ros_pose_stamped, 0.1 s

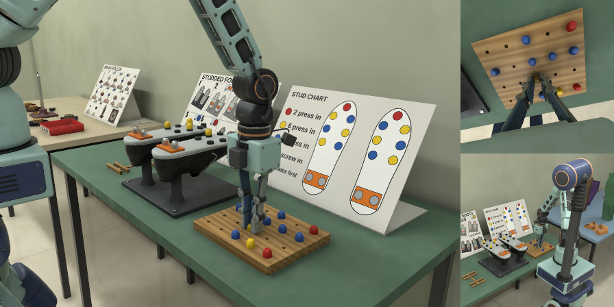R 444 -221 30, 0 0 -100, 4 -100 0, 16. Base. Camera -37 -772 404, 58 76 -30, 79 -61 0
pose: {position: {x: 0.4445, y: -0.2207, z: 0.0298}, orientation: {x: -1.000, y: -0.021, z: 0.002, w: 0.002}}
gripper: {position: 0.0163}
base: {forward: 0.0000, left: 0.0000, turn_left: 0.000}

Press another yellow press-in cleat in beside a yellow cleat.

pose: {position: {x: 0.4446, y: -0.2208, z: 0.0300}, orientation: {x: -1.000, y: -0.021, z: 0.003, w: 0.003}}
gripper: {position: 0.0003}
base: {forward: 0.0000, left: -0.0001, turn_left: 0.000}
